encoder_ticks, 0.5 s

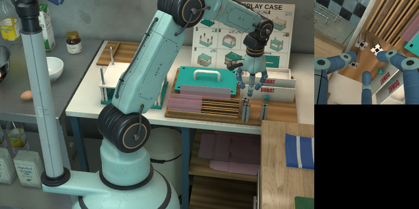R joints 45 27 92 7 56 -48, 373 -366 149, 1 1 -100, 100 -1 1, 40, tips 0 -28 146, 25 14 147, -24 14 147. Torso joints 280. Base. Camera -945 -283 1088, 77 15 -61, 17 -99 -3
2554,2354,3090,2129,2689,1507,40,0,-28,146,25,14,147,-24,14,147,280,0,0,2048

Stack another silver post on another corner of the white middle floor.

2599,2458,3010,2131,2671,1464,40,0,-28,146,25,14,147,-25,14,147,280,0,0,2048
